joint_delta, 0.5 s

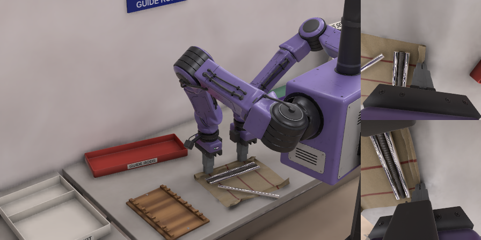R joints 100 18 51 101 -70 -62 18, 437 -59 820, 1 0 -100, 97 -23 1, 2. L joints 112 7 34 96 -51 -45 -28, 470 80 819, 0 0 -100, 97 -24 0, 2. Torso joints 782. Base. Camera -582 1209 1815, 64 -61 -46, -70 -72 -2

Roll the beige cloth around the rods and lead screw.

R501500500501500500501515 L500499499500500502500515 B500500500
